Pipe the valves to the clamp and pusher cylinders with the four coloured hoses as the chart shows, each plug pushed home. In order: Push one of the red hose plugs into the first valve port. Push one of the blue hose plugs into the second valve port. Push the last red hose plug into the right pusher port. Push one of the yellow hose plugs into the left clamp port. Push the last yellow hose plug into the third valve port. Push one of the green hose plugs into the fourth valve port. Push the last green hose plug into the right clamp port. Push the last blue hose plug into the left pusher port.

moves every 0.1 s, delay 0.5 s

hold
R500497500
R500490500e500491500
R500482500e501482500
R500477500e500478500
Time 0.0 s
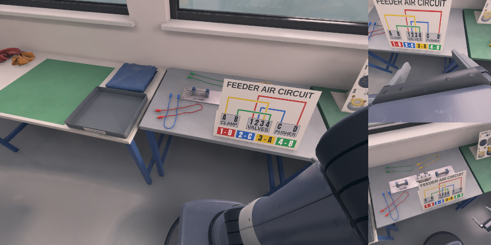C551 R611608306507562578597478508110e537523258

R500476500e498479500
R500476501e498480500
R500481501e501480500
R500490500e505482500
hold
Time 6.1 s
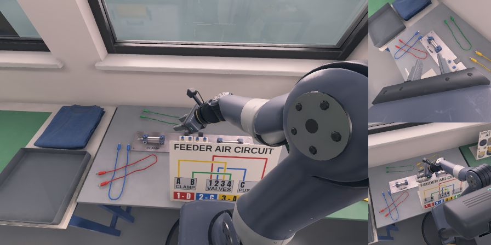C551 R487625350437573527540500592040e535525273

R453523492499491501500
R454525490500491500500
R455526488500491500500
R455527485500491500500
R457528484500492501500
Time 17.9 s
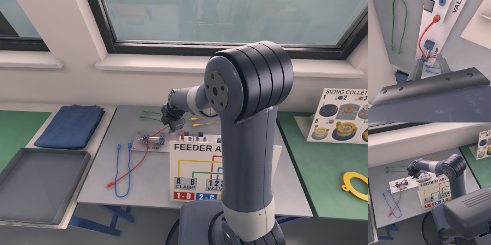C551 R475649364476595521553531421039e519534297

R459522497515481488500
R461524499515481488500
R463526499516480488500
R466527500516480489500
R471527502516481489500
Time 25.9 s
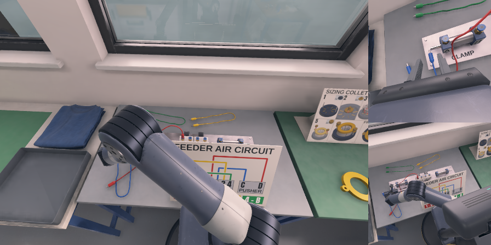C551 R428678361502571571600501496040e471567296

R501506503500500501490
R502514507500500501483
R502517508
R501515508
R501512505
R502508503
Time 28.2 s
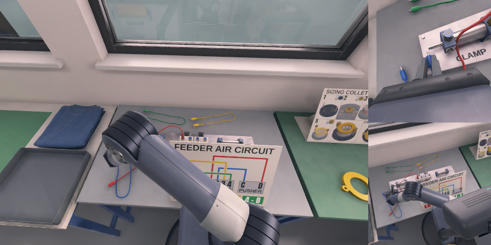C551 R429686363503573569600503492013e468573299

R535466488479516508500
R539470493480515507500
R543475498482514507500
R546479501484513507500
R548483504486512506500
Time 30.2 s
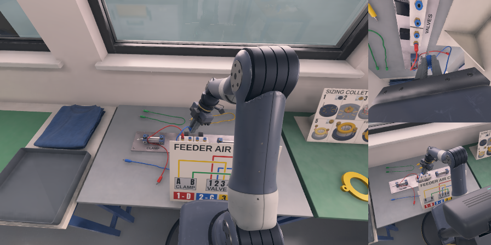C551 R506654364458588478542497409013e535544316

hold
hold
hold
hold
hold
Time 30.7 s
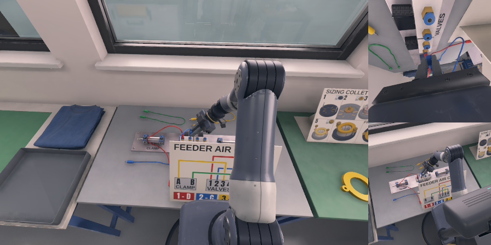C551 R505670369434573482526499404014e542558329

R500499498
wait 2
R500499499500500501500
hold
R500500499
R499502499
R498504499499500499500
R499505499
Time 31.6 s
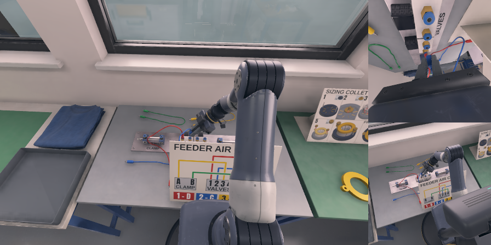C551 R505670369434573482526500403014e541558329

R500505499
R501505499
R500505499
R500504500
R500502499
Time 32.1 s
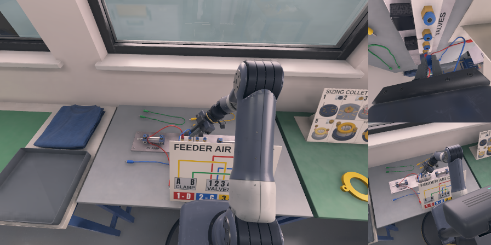C551 R504671369434573481526499403014e541559330

hold
hold
R499506499
R499511499501500499500
R498512499
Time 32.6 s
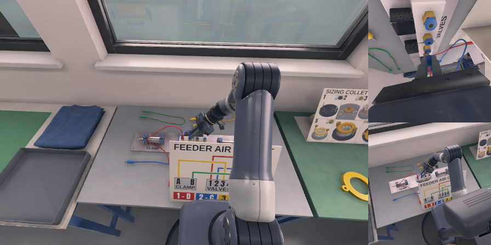C551 R504674369435573481526498404014e541561332

R498511499
R498509499500500498500
hold
R499502499500500500500
R500499499
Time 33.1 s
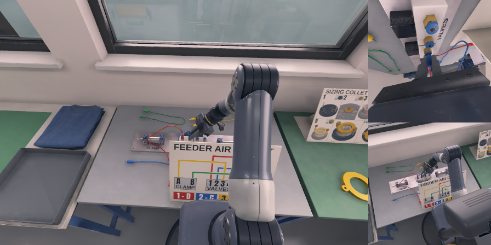C551 R504675369435573481526499404014e541562333

R500498499
hold
R500498499500500501500
hold
hold
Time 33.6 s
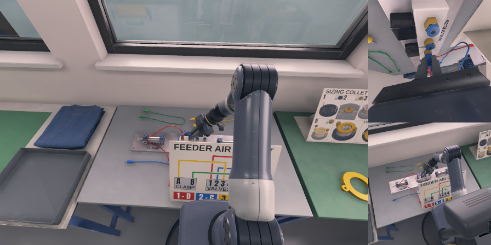C551 R504676369435573481526499404014e541562333

R500499499500500500500
hold
hold
hold
hold
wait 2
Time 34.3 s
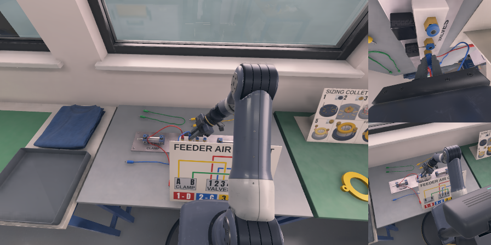C551 R504676369435574481526499404014e541562333

hold
R500499499500500500511
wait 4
R505494500
R510484502501500501500
R512476502498503497500
R509473502492507490500
R503473500489509485500
R497473499487511481515
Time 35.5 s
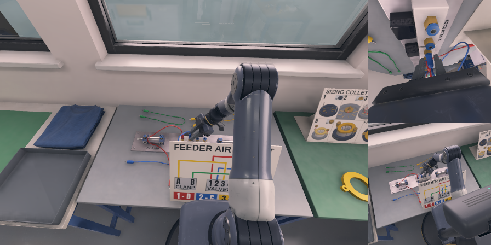C551 R504676369435574481526499404025e541562333

R492475497486513479500
R489476496487514480500
R488477494487514480500
R486478492487514479500
R484480489488515479500
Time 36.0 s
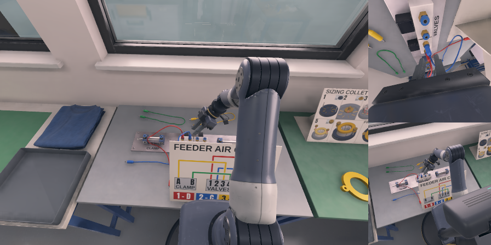C551 R509666371441578480519490402025e540554326

R483482487489515479500
R482484485489515479500
R482488483489514479500
R482492480489515479500
R481496476490515479500
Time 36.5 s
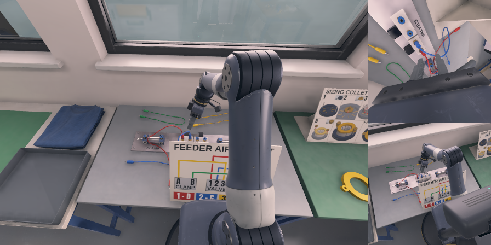C551 R502651368471591470481464409036e529547318

R481502472490515479500
R481509468489515479500
R482516464489514480500
R484524461490514481500
R487530459491512484500
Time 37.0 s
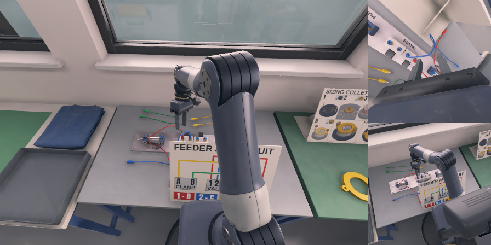C551 R492644360498590456441463428040e518547316

R489533460492510488500
R491535462493509491500
R493537463494509492500
R496540470494513493500
R498543482495519494500
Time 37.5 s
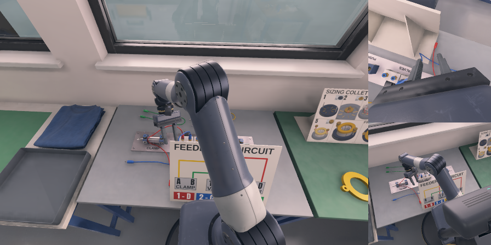C551 R483649344515578440415479451040e505555318

R501535490497519495500
R502519492498515497500
R501507494499510498500
R501502497
hold
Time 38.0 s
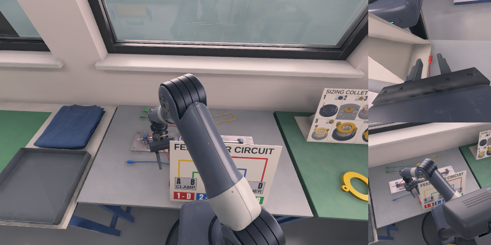C551 R477672322516564425404494474040e496566323

hold
R501499499
hold
hold
hold
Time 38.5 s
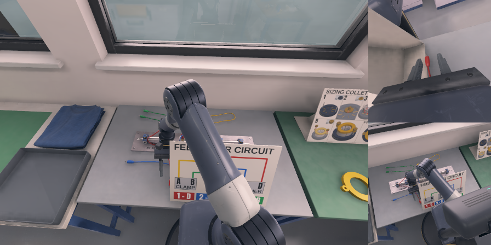C551 R477682318502560420400500498040e498573328

hold
hold
R502499500
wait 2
R501501498500501501490
R505507495
R509513492500502500490
R508516491
R506516491500501500500
R503512492500501500500
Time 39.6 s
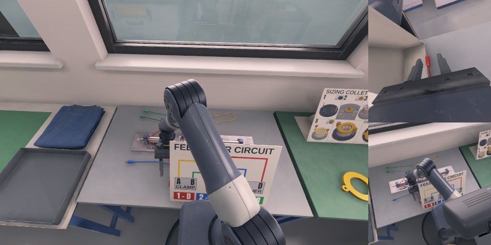C551 R478682318502560420400500498040e498573328

R502508495
R501504497
hold
hold
R501499499500500500477
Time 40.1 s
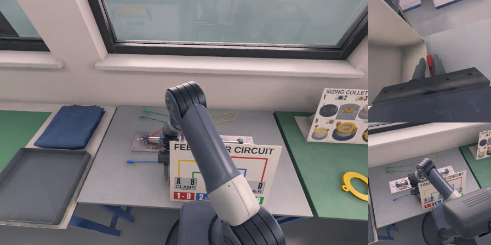C551 R480689314499560420400500500023e498576331

hold
hold
hold
hold
hold
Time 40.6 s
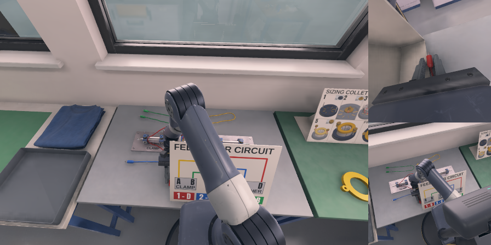C551 R481692313499560420400500501023e498578331

R495494499501497502500
R489487498501493505500
R482476498502488507500
R477466499503485508500
R476459500504485508500
R478456502505486508500
R481453506506487509500
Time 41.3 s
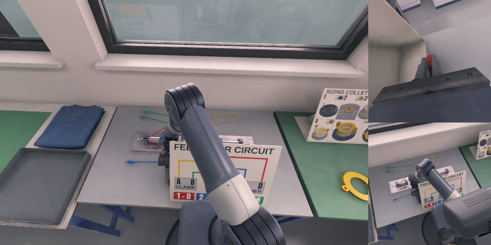C551 R480691313500560420400499499014e497577330

R485452510507488510500
R491456517508489510500
R496460524509490511500
R503465531510491513500
R512472536510492513500
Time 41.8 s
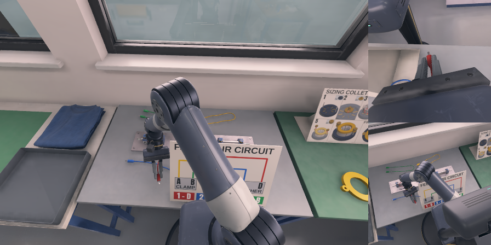C551 R468672313511566426405486473014e492564318

R521478539510493512500
R528482540511494512500
R535489535510495511500
R541493530509495511500
R546497524509496510500
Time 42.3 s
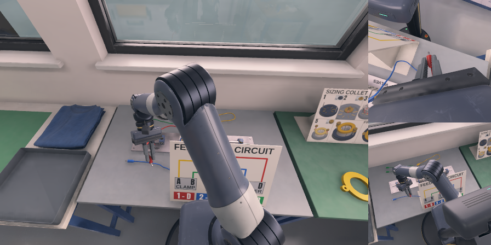C551 R463649325509580441417473451014e499548308

R549499516508496509500
R550502509507496508500
R551504505507496508500
R551505502507497507500
R551506500507497507500
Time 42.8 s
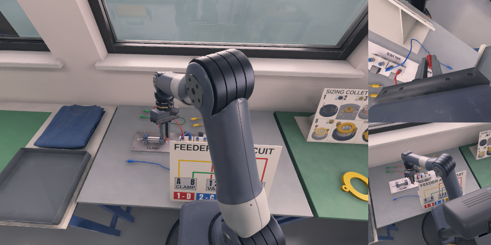C551 R479640345496590456431466436014e514541307

R552508499508497507500
R550509499508497506500
R551510499508497506500
R550511500508497506500
R550513503509498506500
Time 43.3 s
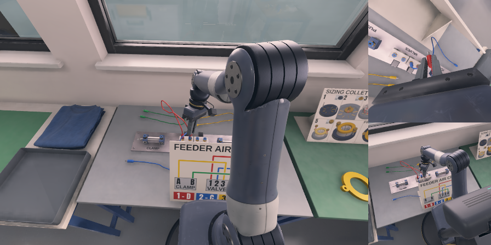C551 R507642351483593468441464427014e529536303

R549514505510498506500
R548516508512497506500
R547518512513497506500
R544521515514497507500
R540522518515497508500
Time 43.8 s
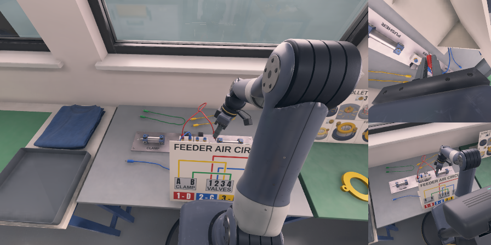C551 R535647352472594481451468419014e544534301

R535524518517497508500
R527524516516497507500
R517520511513498506500
R509514507509499504500
R504506503505499502500
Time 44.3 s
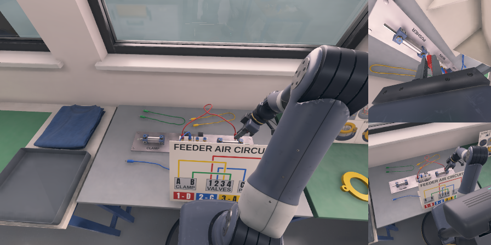C551 R561657358460592499458481411014e560540306

R501501500
hold
hold
hold
hold
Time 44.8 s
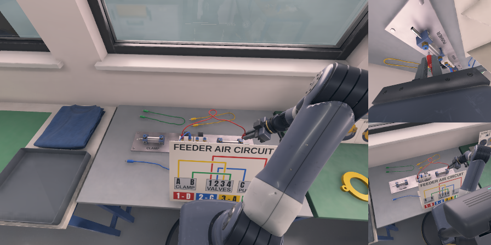C551 R574669365448583519464499407014e575552312

hold
R498499499
hold
hold
R500500500
hold
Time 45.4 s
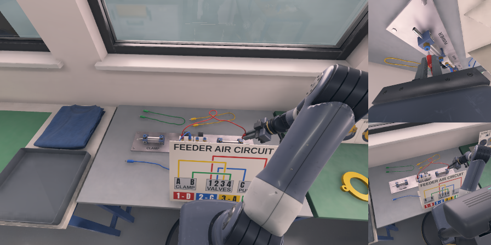C551 R574669365447583520465500406014e576552312

hold
R501502500
R502504501
R502505501
R501505500
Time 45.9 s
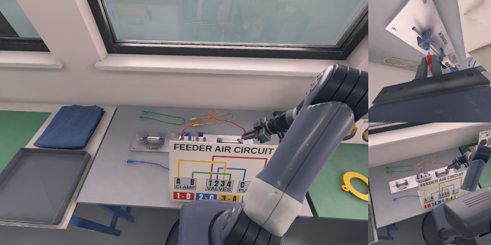C551 R574669365447583520465500406014e576552312

R500506499
R499506499
hold
hold
hold
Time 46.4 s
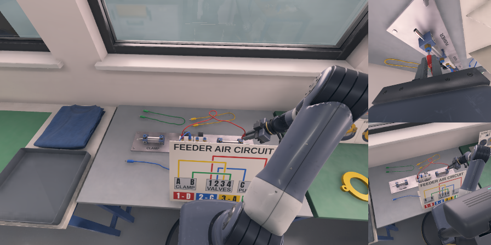C551 R575671366447583520465500406014e577553313

R500506500500500499500
R499511500
R499512500500501498500
R499512500
hold
hold
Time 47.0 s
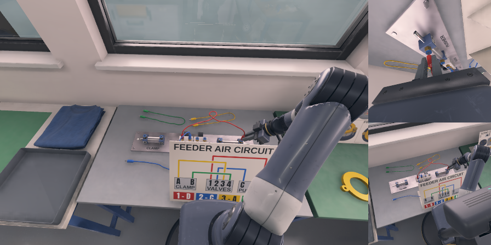C551 R574673366447583520465500406014e578555314

R500503500500500499500
R500499500500500500500
R500498500
hold
hold
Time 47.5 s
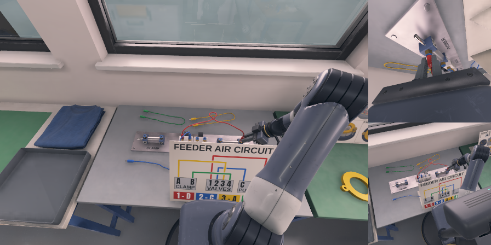C551 R574676366448583521464501407014e578556316

hold
hold
R500499499
hold
R500499499500500500500
hold
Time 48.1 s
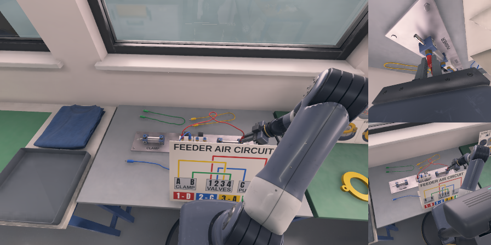C551 R574676366448583520465500406014e578556315

R500499499500500500511
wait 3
R501496499
R506487497
R509477497498503501500
R507470500494509503500
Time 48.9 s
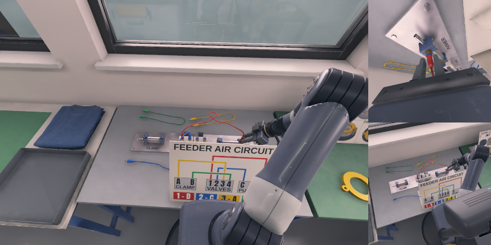C551 R574676366448583520465501407025e578556315

R503467505491516504500
R498466511488520505500
R492466518486522506515
R487468524486523506500
R483470528487523506500
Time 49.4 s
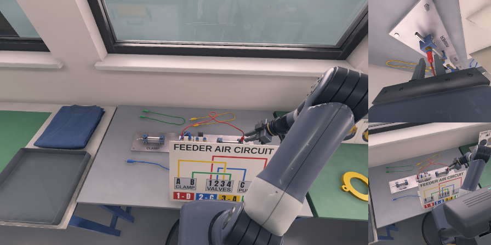C551 R576672365448583520464500407025e578553312

R478471533487524507500
R473475536486523507500
R469482537486522507500
R465487536487522507500
R461491533486522507500
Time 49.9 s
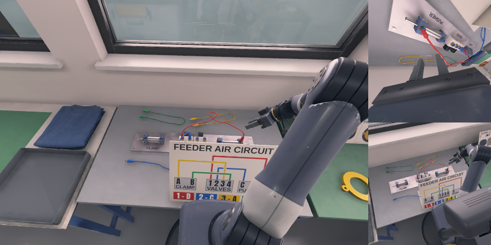C551 R574652373448583521433476430037e571546308

R459495530486522507500
R457499528486522508500
R457502526485521508500
R457506524484521508500
R459511522484521508500
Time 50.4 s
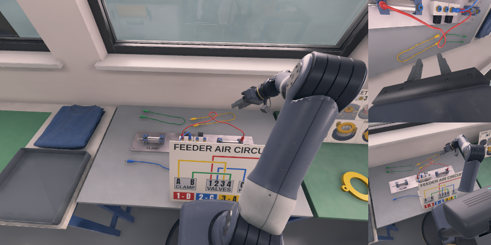C551 R558640393448582523416453474040e561546313

R462517519484521507500
R467522517484521507500
R473528515483521507500
R480533512482520507500
R486537509482519506500
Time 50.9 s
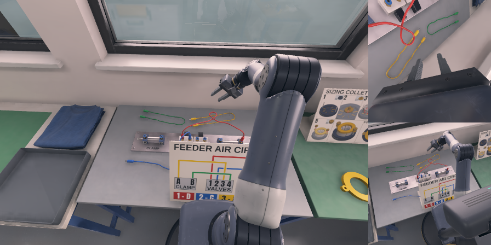C551 R534641408445581521422442524040e551552323

R491539505481517505500
R493540500479515505500
R496539496477513505500
R497536491475510504500
R498529489477507502500
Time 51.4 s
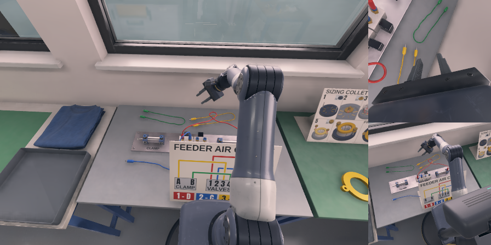C551 R517655418442580516448449569040e545565334

R498519491482504501500
R499509495489502500500
R500503497495500500500
R500500499
hold
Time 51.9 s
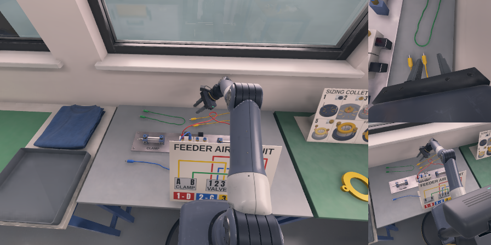C551 R513677417438578498474482595040e544588345

hold
hold
hold
hold
R501499499
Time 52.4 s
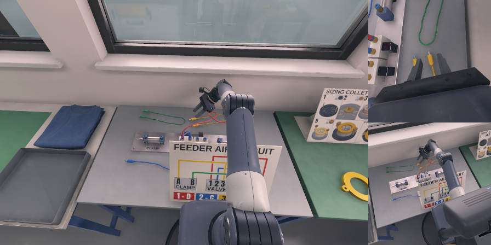C551 R513682415438577485477501597040e544599348

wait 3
R498507497500500500490
R496514496501500500484
R495517496
R495517496
R496514497
R497509498
hold
hold
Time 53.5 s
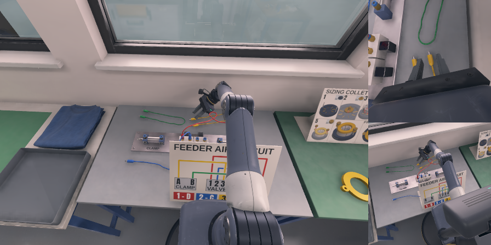C551 R512685414437577485477500597035e544600348

R500499499500500500476
hold
hold
hold
hold
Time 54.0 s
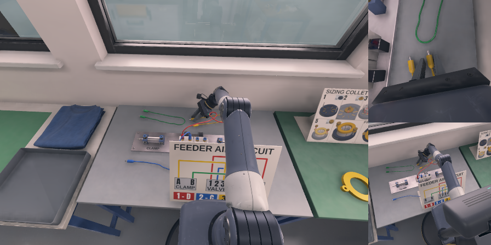C551 R510692413437577486477500597024e543604348

hold
R502490501503501498500
R504479502506502495500
R505466503509503492500
R505456504511503489500
R502450503511501487500
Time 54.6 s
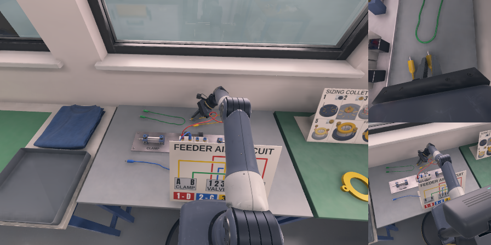C551 R510692413437577486477500597013e543604348

R498449501510500487500
R492450498509498487500
R487453496507497486500
R480456493507496485500
R475460489506496484500
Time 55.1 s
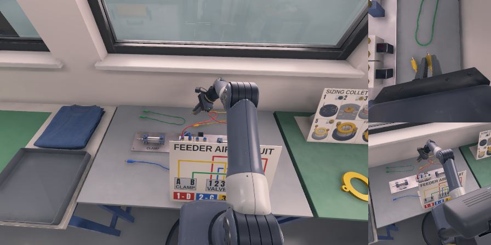C551 R512676415448586500481488597013e541584344

R471467486506495484500
R468474484506495484500
R464483482505495484500
R462490480505494484500
R461498478505493484500
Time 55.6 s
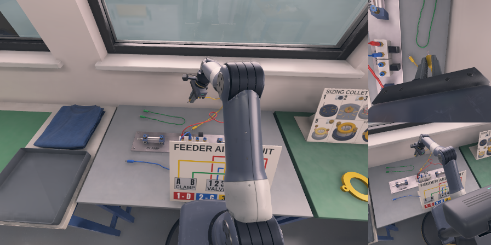C551 R504650414472595513471479593013e531560331

R461504476505493484500
R462510475505494484500
R463513475505494485500
R464516475506494486500
R466519474506494486500
